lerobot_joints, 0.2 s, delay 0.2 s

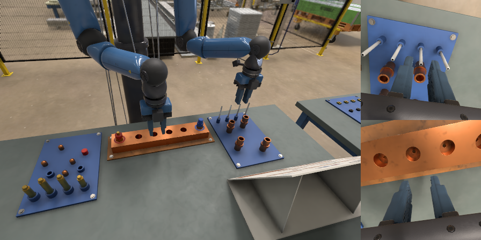R joints -35 16 81 0 -97 34, 451 43 90, 0 0 -100, -1 100 0, 32. L joints 37 0 106 0 -105 -36, 361 426 112, 0 0 -100, -1 100 0, 26. Torso joints 845. Base. Camera 912 -15 539, -72 22 -65, 25 97 5
{"right_j1.pos": -34.8, "right_j2.pos": 15.5, "right_j3.pos": 81.5, "right_j4.pos": 0.1, "right_j5.pos": -96.9, "right_j6.pos": 34.1, "right_grip.pos": 34, "left_j1.pos": 36.7, "left_j2.pos": -0.5, "left_j3.pos": 105.6, "left_j4.pos": -0.1, "left_j5.pos": -105.0, "left_j6.pos": -36.0, "left_grip.pos": 28, "t1.pos": 845.0, "forward.pos": 0.0, "left.pos": 0.0, "turn_left.pos": 0.0}

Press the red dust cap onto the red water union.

{"right_j1.pos": -23.2, "right_j2.pos": 8.1, "right_j3.pos": 88.0, "right_j4.pos": -0.1, "right_j5.pos": -96.2, "right_j6.pos": 22.6, "right_grip.pos": 34, "left_j1.pos": 36.8, "left_j2.pos": -0.5, "left_j3.pos": 105.6, "left_j4.pos": -0.1, "left_j5.pos": -105.0, "left_j6.pos": -36.1, "left_grip.pos": 28, "t1.pos": 845.0, "forward.pos": 0.0, "left.pos": 0.0, "turn_left.pos": 0.0}
